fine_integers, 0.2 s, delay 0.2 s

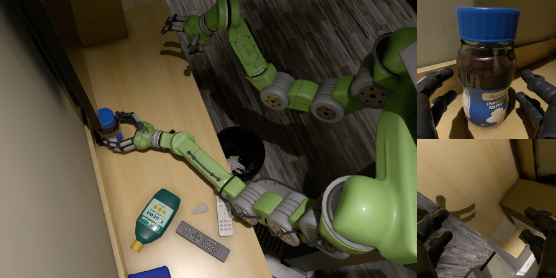R 673 -238 255, 61 -5 -79, 79 16 60, 104, tips 18 -60 146, 18 60 147, -18 61 147, -18 -60 147. L 759 96 74, 97 17 -19, 17 -98 0, 94, tips 18 56 146, 18 -54 147, -18 -53 147, -18 53 147. Camera 313 449 1151, 12 -40 -91, -90 -43 7
67347,-23763,25465,16709,19389,5151,10440,1833,-6003,14644,1842,6037,14658,-1842,6055,14671,-1842,-6045,14667,75903,9646,7423,-23367,-2049,-19201,9408,1847,5558,14632,1842,-5449,14708,-1842,-5279,14705,-1842,5295,14668

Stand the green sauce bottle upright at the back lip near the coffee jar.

67301,-23750,25495,16708,19389,5150,10462,1834,-6018,14641,1842,6067,14653,-1842,6084,14666,-1842,-6088,14673,69089,9488,10699,-23726,-2966,-18720,12384,1847,6958,14632,1842,-7049,14608,-1842,-6979,14605,-1842,6995,14668
